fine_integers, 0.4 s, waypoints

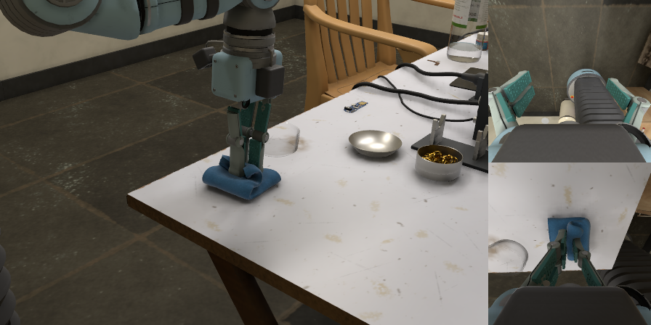R 422 -381 36, -8 -1 -100, -100 -4 8, 10. L 552 212 250, 0 0 -100, 0 -100 0, 120. Camera -106 -857 395, 66 59 -45, 67 -74 0
42198,-38133,3574,22198,-21313,-741,992,55171,21197,24978,-31412,11,11,12000

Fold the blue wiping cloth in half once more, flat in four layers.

42829,-38120,4267,22626,-21711,-19,2743,55204,21188,24949,-31410,12,2,12000
